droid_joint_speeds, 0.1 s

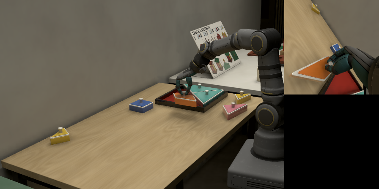R joints 19 3 -12 108 33 42 -57, 467 -151 913, 0 -1 -100, 99 12 0, 7, tips 13 29 104, 17 49 105, 4 49 105. Torso joints 404. Base. Camera -189 1501 1497, 44 -84 -31, -89 -45 -4

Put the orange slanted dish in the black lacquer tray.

[0.30, 0.50, -0.10, -0.64, 0.28, 0.47, -0.50, 1.00, 0.000, 0.000, 0.000, 0.000, 0.000, 0.000, 0.000, 0.000, 0.000, 0.000, 0.000, 0.000, 0.00]
